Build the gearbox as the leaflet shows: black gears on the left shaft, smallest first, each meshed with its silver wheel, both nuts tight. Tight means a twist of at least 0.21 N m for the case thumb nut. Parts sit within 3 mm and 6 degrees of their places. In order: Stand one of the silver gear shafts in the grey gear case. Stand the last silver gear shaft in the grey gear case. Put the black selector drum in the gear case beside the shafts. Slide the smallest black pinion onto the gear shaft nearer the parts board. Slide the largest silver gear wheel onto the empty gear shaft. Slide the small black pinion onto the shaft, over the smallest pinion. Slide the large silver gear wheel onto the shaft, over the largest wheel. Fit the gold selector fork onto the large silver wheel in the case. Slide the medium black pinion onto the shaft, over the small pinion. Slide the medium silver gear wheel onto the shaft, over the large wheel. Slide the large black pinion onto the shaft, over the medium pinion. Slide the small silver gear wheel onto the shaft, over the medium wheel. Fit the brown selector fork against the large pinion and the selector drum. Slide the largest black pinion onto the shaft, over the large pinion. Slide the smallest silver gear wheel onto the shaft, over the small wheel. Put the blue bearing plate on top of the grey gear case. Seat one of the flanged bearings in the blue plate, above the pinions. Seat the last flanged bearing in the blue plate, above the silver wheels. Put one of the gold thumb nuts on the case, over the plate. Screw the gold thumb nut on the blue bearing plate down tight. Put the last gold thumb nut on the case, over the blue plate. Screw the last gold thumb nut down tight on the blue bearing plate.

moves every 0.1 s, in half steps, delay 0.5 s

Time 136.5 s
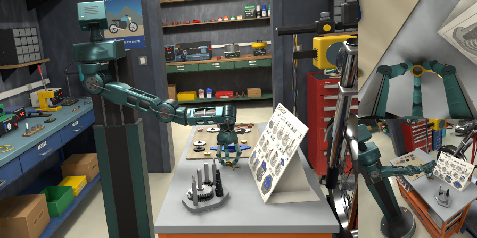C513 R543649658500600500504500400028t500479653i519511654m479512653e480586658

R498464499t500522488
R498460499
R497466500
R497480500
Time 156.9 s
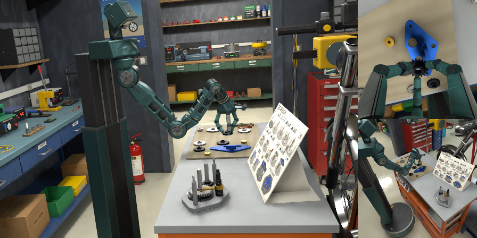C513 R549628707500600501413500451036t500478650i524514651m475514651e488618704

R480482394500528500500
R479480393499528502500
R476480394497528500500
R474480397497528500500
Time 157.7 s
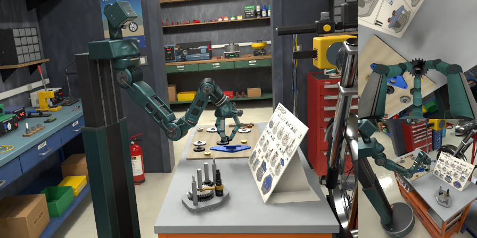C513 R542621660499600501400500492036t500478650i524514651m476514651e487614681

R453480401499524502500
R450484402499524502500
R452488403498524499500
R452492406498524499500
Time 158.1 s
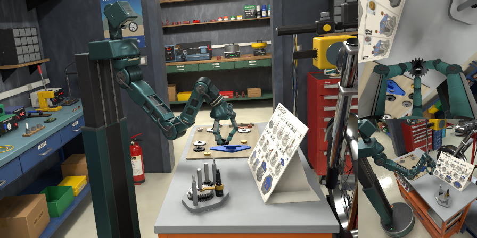C513 R535616638500600501401500513036t500478650i524514651m476514651e485609669

R458500412500522500500
R463504421499520502500
R472506443497514500500
R483504465498510499500
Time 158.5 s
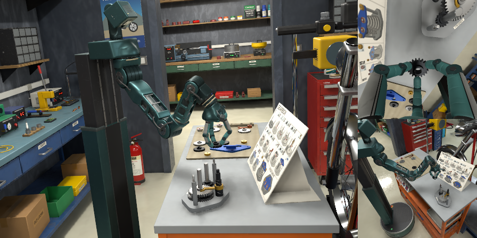C513 R525613616499600501405499530036t500477650i524514651m476514651e480604657

R491502486
R497500498
hold
hold
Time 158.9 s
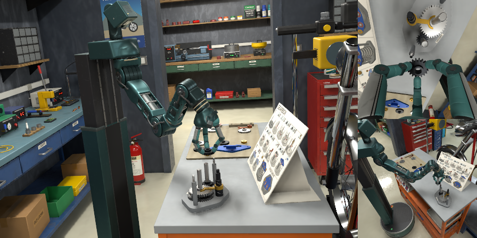C513 R516613598499600501411499545036t500477650i524514651m476514651e475599648

R498500479
R495502459
R495506456
R496512468
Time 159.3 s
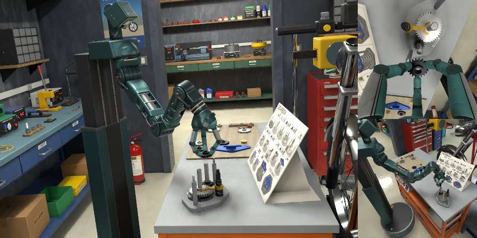C513 R514614595500600501412500548036t500477650i524514651m476514651e473598647

R499514484497500500500
R501516496
R502518501
R500518503
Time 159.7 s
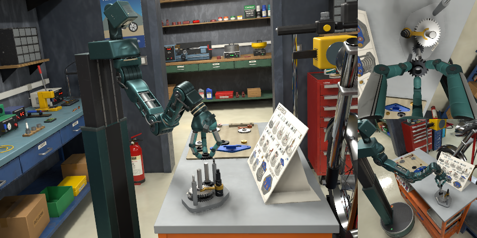C513 R514614590500600501412499548036t500477650i524514651m476514651e472596645

R500512500
R500504500
hold
hold
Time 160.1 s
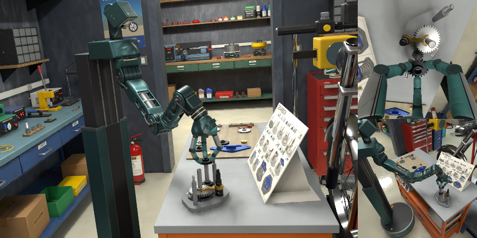C513 R514618586499600500412500548036t500477650i524514651m476514651e471595644

hold
R500520500
R500544500
R499558502
R499556502
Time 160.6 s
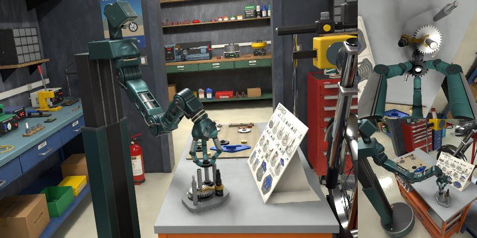C513 R514620587500600500412500548036t500477650i524514651m476514651e471597645

R499544502
R499530502
R499514502
R499504502
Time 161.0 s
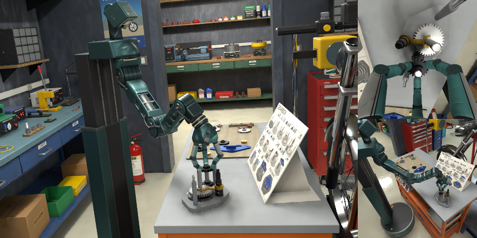C513 R514626587499600500412500548036t500477650i524514651m476514651e470599646

hold
hold
Rt500512494i477487488m522487489
R499496502t500503498i488493495m512493495
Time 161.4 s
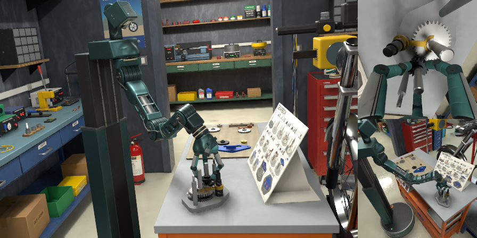C513 R513635587499600500412500548036t500477650i524514651m476514651e469603648

Rt500492502i501500500m499500500
R500494500t500488502i506503501m494503501
R500474500t500488503i508504502m492505502
R501450498t500494502m494503502
R501432498t500499501i502501501
R502424501t500501500
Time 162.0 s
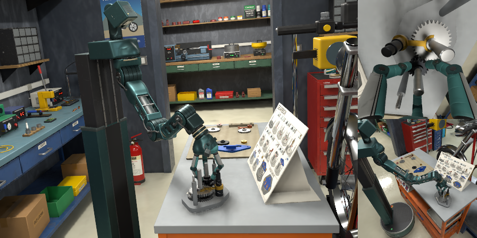C513 R513635587500600500412500548036t500476650i524514651m476514651e469603649

R504436515502498501500
R510452534502496501500
R519470563500492500500
R526484586500488500500
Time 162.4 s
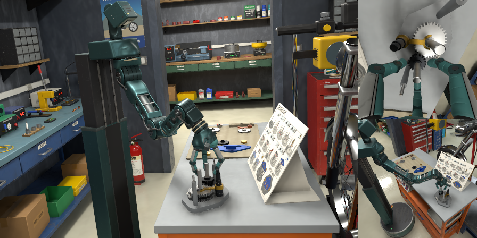C513 R513627587500600500412500548053t500465653i530517653m470517653e469601647

R533496601502486501500
R538508607502484501500t500498500i501501500m499501500
R538518607503482500500t500492500i506504500m494503500
R537522609503482500500t500487500i511506500m489506500
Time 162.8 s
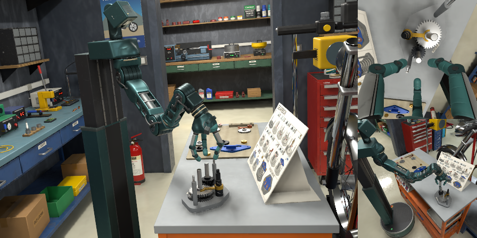C513 R515615592500600500411500546053t500465653i530517653m469518653e472596645

R537524606502480501500t500484500i514508500m486508500
R533524604502478501500t500488500i511507500m489507500
R530526601502478501500i507504499
R527526602500478500500
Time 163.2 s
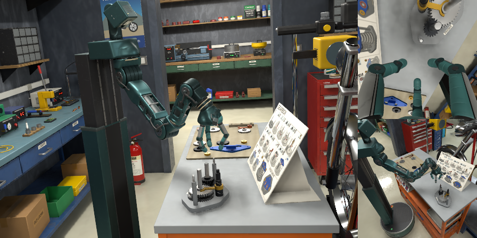C513 R522615613500600499407500536055t500464653i531518653m469518653e477604654

R528526604501476498500
R526526608503474500500
R522524610502474501500
R517520609500474500500
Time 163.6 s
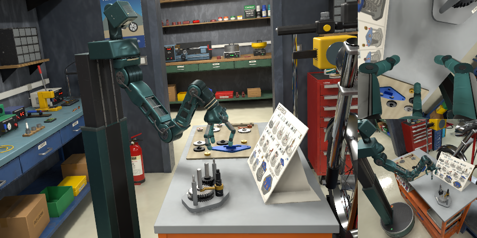C513 R530620636500600500402500521088t500447653i545526653m455526653e480611667

R512518610500472500500
R509516610502472501500
R507514609503472500500
R508512607503470500500
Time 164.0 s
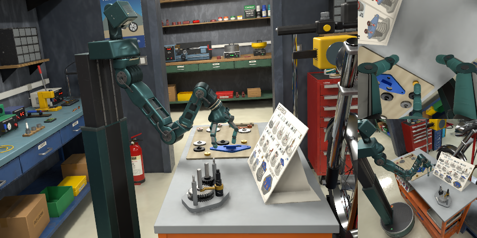C513 R535625659500600500400500503091t500446653i547527652m453527653e481618680

R504510610502468501500
R502510610500468500500
R499512610501468498500
R499512610503466500500
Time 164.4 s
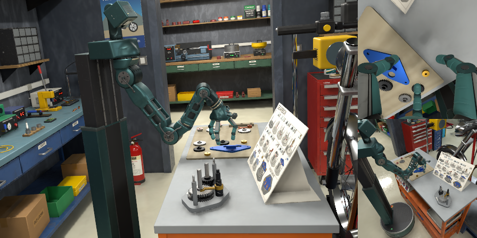C513 R538629683499600499402499482091t500446653i547527652m453527653e481622692

R502512610502464501500
R503510611500464500500
R501510614501464498500
R498510615503466500500
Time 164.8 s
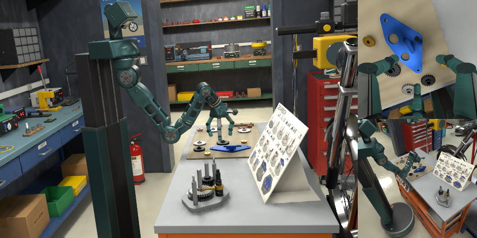C513 R539632707500600499409499459091t500446653i547527652m453527653e480624703

R496510614503464500500
R496512611502464501500
R496512611500464500500
R496508611501464498500
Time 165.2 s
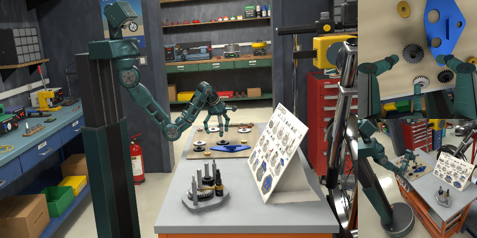C513 R539634731500600499423499437091t500446653i547527652m453527653e480624713

R496508614503464500500
R498508612503466500500
R496510604503468500500
R496510591503470500500
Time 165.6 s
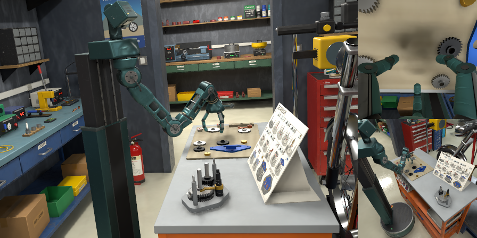C513 R539637755499600499442499418091t500446653i547527652m453527653e481622723

R496506566501478498500
R498502543501486498500
R500502520
hold
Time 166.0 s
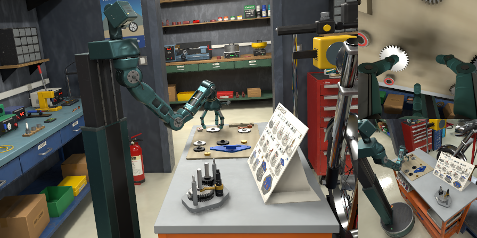C513 R538639780500600499466499406091t500446653i547527652m453527653e483617734

hold
hold
hold
R501516498500498500500
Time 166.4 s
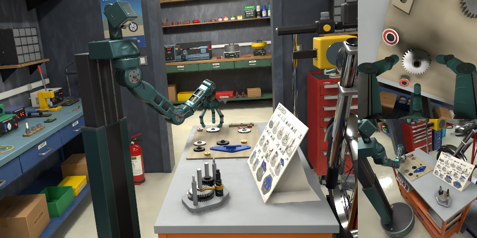C513 R537640793500600499480499402091t500446653i547527652m453527653e485612742

R501532498
R501538498
R501532498
R500518500
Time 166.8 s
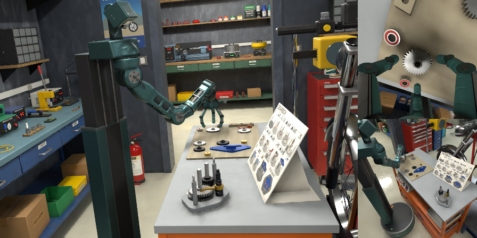C513 R537640793500600500480500402091t500446653i547527652m453527653e485612742

R500506500
hold
Rt500502500i497498501m502499500
Rt500508499i493496500m507496500
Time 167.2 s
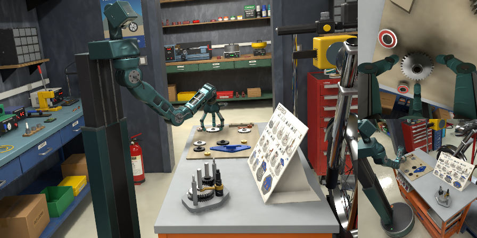C513 R538646793500600499481499402091t500446653i547527652m453527653e484613741

Rt500512500i490494500m510494500
Rt500512500i490494500m510494500
Rt500499500i490494500m510494500
Rt500501500i498499500m501499500
Rt500511497i487493497m513493497
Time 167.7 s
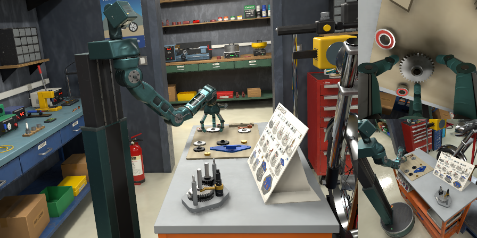C513 R538648793500600499481499402091t500446653i547527652m453527653e484613741

Rt500522494i476486492m524486493
Rt500527492i468481488m533481489
hold
Rt500522494
Rt500519494i469482488m530483489
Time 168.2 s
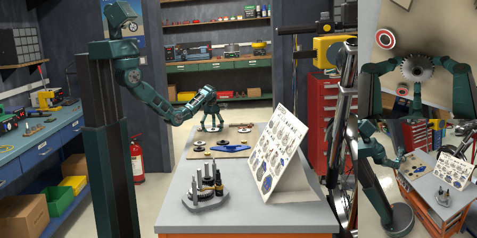C513 R538647793500600499481499402078t500453653i540523653m458524653e483613741

hold
R500510497
R500506497
R500490497
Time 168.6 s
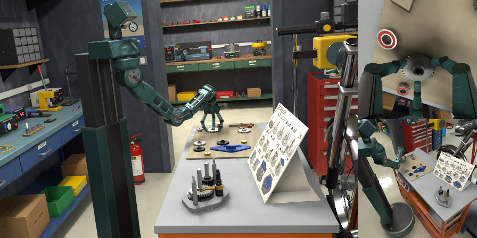C513 R538647793501600500481500402062t500465650i536521652m463521651e483613741

R501472498
R502458501
R497460500
R497474500
R499488502
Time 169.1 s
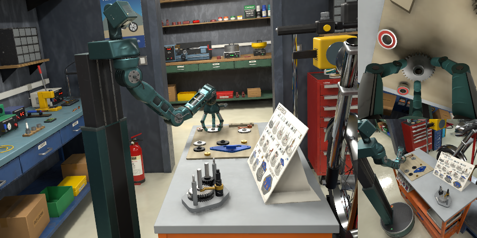C513 R538646793500600500481500402062t500465651i536521652m464521652e484613741

hold
hold
R505494476500506500500
R508490449500514500500
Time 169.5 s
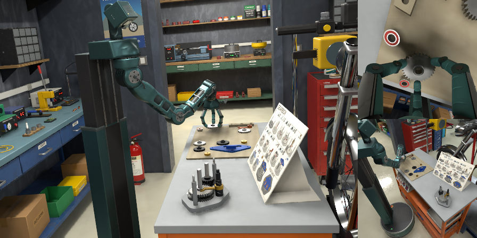C513 R538640793500600500481500402062t500465651i536521652m463521652e485611742

R510488421500522500500
R512486402500528500500
R512484392500530500500
R513484391499530502500
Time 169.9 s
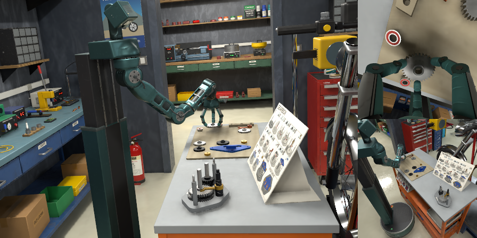C513 R538639793500600500480500402063t500465651i536521652m463521652e485611743

R513484391499530502500
R513484391500530500500
R514482392500530500500
R515480395499530502500
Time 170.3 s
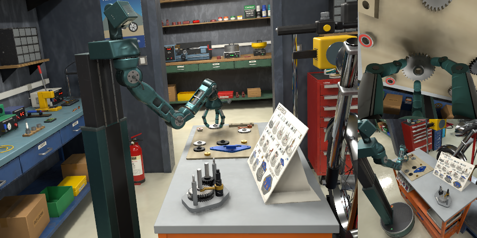C513 R540637775500600500463500407063t500465651i536521652m463521652e485615735

R513480393499530502500
R512480395497530500500
R510480394498528499500
R509480393500528500500
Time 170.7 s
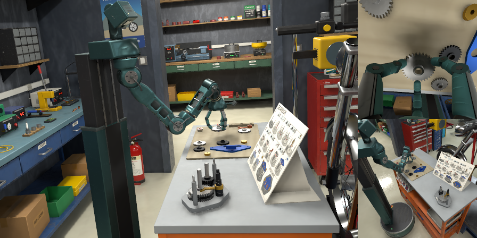C513 R543633751500600500444500417063t500465651i536521652m463521652e485619724

R506484390500530500500
R503486391497530500500
R499488393497530500500
R498488394500530500500
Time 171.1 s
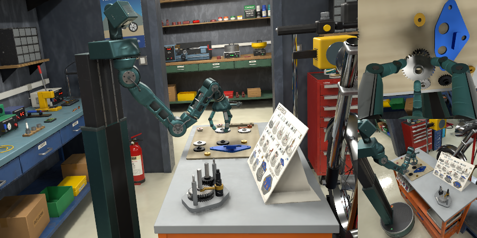C513 R546629728500600500427500432063t500465651i536521652m463521652e487619714

R492490393500530500500
R490492389497528500500
R486492391497528500500
R483490394500528500500
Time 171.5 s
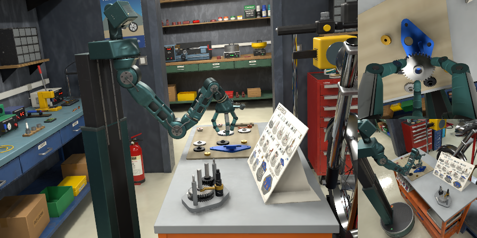C513 R547626705500600500413500450063t500465651i536521652m463521652e488618703

R482486395500528500500
R479480396500526500500
R475476395498524499500
R471476397498524499500
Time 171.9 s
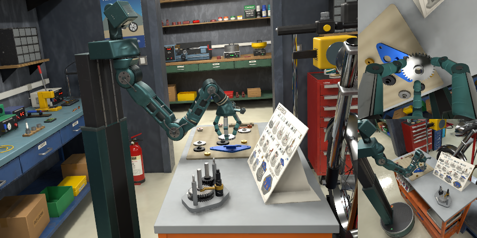C513 R545625681499600500405499470063t500465651i536521652m463521652e487617692

R467474399499522502500
R466474401499522502500
R462472403498520499500
R457472402498518499500
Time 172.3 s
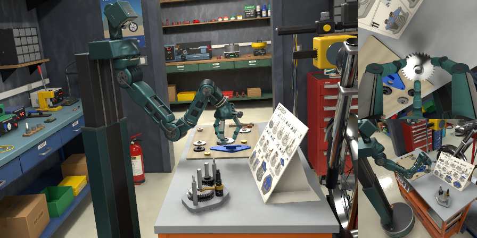C513 R541622658500600501400500490063t500465651i536521652m463521652e486614680

R453472404500518500500
R451474405499518502500
R448480405497518500500
R447486407498518499500
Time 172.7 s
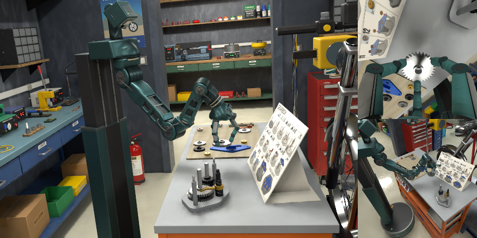C513 R534617636499600501400499507063t500465651i536521652m463521652e484609668

R444492410500518500500
R443498412500518500500
R447504420497516500500
R453510429497514500500
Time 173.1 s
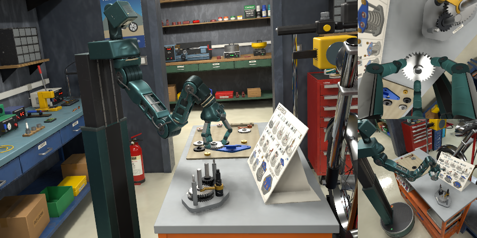C513 R524612615499600501402499520063t500465651i536521652m463521652e479603656

R467508446498510499500
R479506465500506500500
R490502483
R498498496
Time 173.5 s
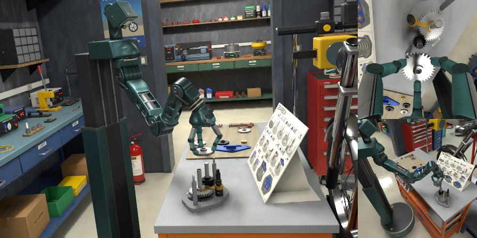C513 R512611596500600501406499533063t500465651i536521652m463521652e472598646

hold
hold
hold
hold
